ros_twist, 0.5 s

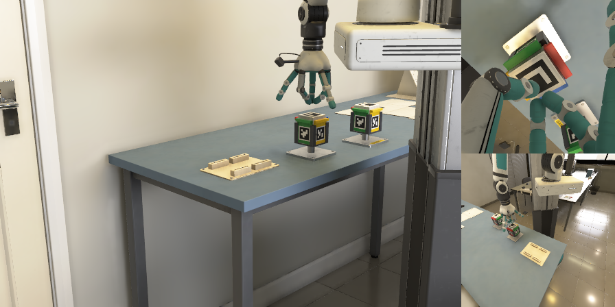R 208 -338 985, 0 0 -100, -65 -76 0, 8, tips 0 -12 142, 98 -32 141, 8 10 142, -8 10 142, -100 -33 140. Base. Camera 277 1360 1292, 10 -96 -27, -100 -10 -2

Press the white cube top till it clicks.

twist: {linear: {x: 0.047, y: 0.018, z: 0.146}, angular: {x: 0.00, y: 0.00, z: 0.00}}
gripper: {position: 0.100}
thumb: {thumb_x: 0.000, thumb_y: -0.084, thumb_z: 0.007}
index: {index_x: 0.029, index_y: -0.009, index_z: -0.023}
middle: {middle_x: 0.049, middle_y: 0.068, middle_z: 0.006}
ring: {ring_x: -0.050, ring_y: 0.069, ring_z: 0.007}
little: {little_x: -0.019, little_y: -0.005, little_z: -0.015}
cmd_vel: {linear: {x: 0.000, y: 0.000}, angular: {z: 0.000}}
